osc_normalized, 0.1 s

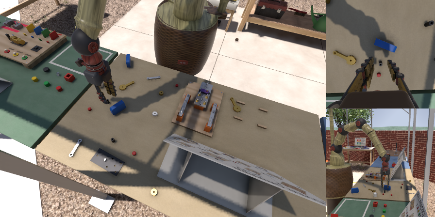R 511 -351 904, 0 0 -100, 95 -32 0, 42. Base. Camera 950 -89 1501, -55 -1 -83, -7 100 4

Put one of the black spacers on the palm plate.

[0.000, 0.000, 0.000, 0.000, 0.000, 0.000, 0.36, 0.000, 0.000, 0.000]
